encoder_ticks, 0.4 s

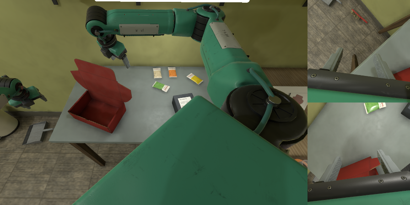R joints 86 49 -84 103 -107 103 -48, 611 -310 313, 10 -28 -95, -98 -18 -5, 82. L joints 77 9 -96 42 -105 56 -147, 848 101 130, 37 -4 -93, -11 -99 0, 70. Torso joints 751. Base. Head -43 54. Camera 110 -52 732, 43 -40 -81, -69 -73 0
3028,2600,1090,3216,830,3217,1500,82,2927,2152,957,2526,858,2686,371,70,751,0,0,2048,1555,2661

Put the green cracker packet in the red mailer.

2977,2648,1082,3172,811,3198,1615,82,2927,2152,957,2527,857,2686,372,70,751,0,0,2048,1556,2661
